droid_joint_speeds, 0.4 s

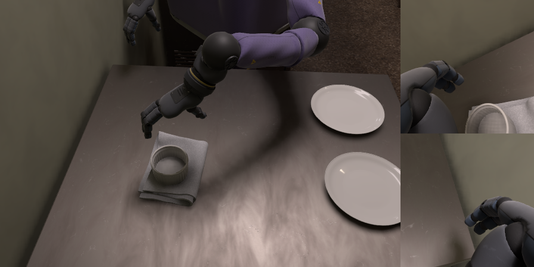R joints 45 0 -59 113 5 -114 61, 411 30 1019, 0 2 -100, 100 1 0, 83, tips 17 -11 104, 26 92 107, 7 92 107. L joints 53 50 -26 77 64 -74 -12, 588 431 1056, 0 -1 -100, -95 32 -1, 83, tips 17 24 96, 26 -105 99, 7 -105 99. Torso joints 411. Camera 853 860 1596, -40 -52 -75, -77 64 -3

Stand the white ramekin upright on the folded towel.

[0.00, 0.00, 0.00, 0.00, 0.00, 0.00, 0.00, 0.00, 0.000, 0.000, 0.000, 0.000, 0.000, 0.000, 0.000, 0.000, 0.000, -0.01, 0.07, 0.03, 0.16, 0.02, -0.09, 0.11, 0.00, 0.000, 0.000, 0.000, 0.000, 0.000, 0.000, 0.000, 0.000, 0.000, 0.000]
